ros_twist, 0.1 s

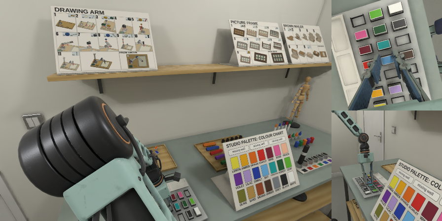R 402 -48 42, -1 -32 -95, -100 0 1, 29. Base. Camera 8 105 666, 87 -30 -39, -33 -95 0

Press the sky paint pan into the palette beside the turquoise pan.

twist: {linear: {x: 0.000, y: 0.000, z: 0.000}, angular: {x: 0.00, y: 0.00, z: 0.00}}
gripper: {position: 0.044}
cmd_vel: {linear: {x: 0.000, y: 0.000}, angular: {z: 0.00}}
